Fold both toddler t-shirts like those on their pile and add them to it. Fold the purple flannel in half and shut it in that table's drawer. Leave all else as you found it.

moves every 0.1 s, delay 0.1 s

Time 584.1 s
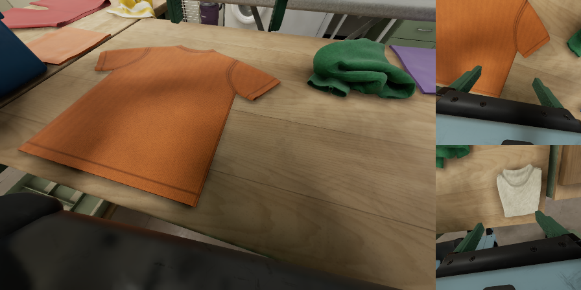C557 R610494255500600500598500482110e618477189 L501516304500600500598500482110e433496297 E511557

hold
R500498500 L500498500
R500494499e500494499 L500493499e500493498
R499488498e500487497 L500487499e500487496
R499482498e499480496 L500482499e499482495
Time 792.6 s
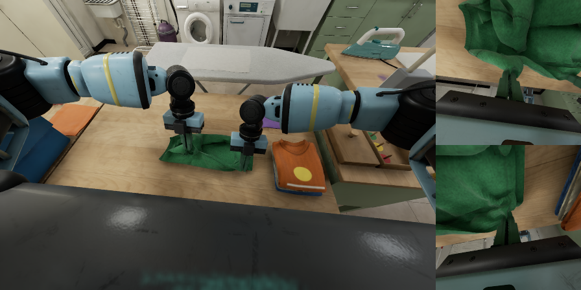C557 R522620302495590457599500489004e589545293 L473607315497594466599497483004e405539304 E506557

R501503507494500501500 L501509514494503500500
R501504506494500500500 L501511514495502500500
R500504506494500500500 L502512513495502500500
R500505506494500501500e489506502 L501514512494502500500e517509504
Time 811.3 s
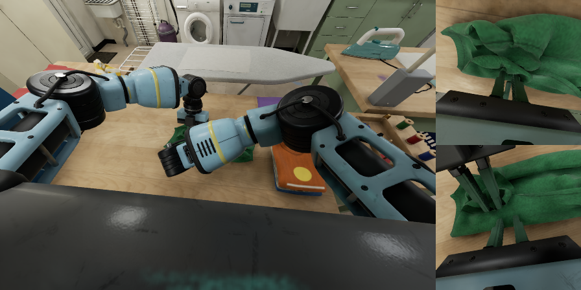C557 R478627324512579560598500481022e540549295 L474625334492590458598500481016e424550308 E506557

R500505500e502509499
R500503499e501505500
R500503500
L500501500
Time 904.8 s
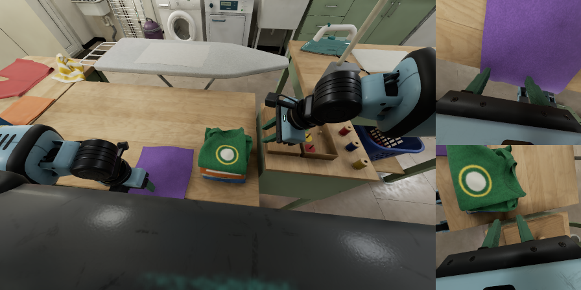C557 R537593319468590529508472596034e620521271 L433623284500600500600500492074e363541267 E506557

L500491501500512500492
L499491502500515499492
L498492502500516499492
L497492503500517499492
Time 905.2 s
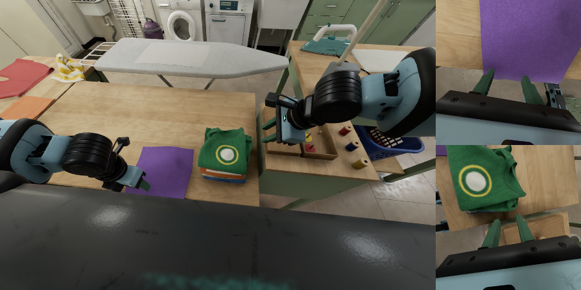C557 R537593319468590529508472596034e620521271 L433619285501600500597499475058e362540264 E506557

L497493503500517499492
L498494502501516499494
L498494502501516499500
L497494503500517499500
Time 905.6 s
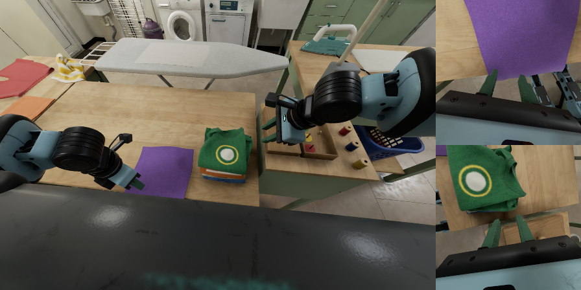C557 R537593319468590529508472596034e620521271 L432616286503600500588497452044e360539261 E506557

L497495503500516499500
L498495503500516499500
L498495504501516499500e500495498
L498495503501517499500
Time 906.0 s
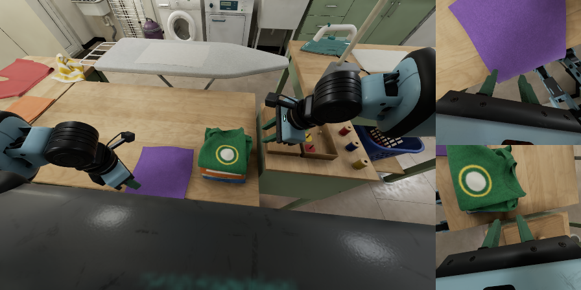C557 R537593319468590529508472596034e620521271 L431613287505600499573496432044e359538259 E506557

L498496503501517499500
R500500500 L498497504501518499500
L498496505501519499500
L497496505501519499500
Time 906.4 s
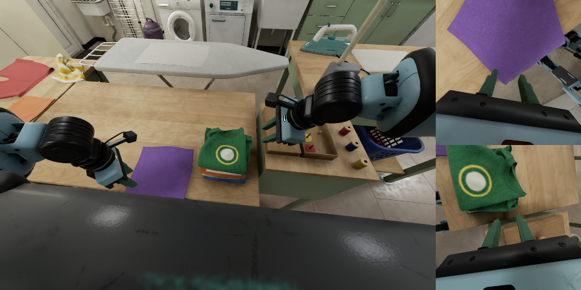C557 R537593319468590529508472596034e620521271 L430612289506600500552496415044e359537258 E506557

L497496505502518499500
L497496504502518498500
L498497504501518498500
L498497505501518499500
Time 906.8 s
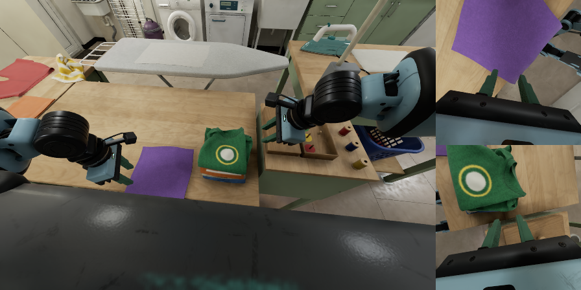C557 R537593319468590529508472596034e620521271 L429610291508600500527498404044e358537255 E506557

L498497504501517499500
L497498504501515499500
L497498503501513499500
L498499502501510499500
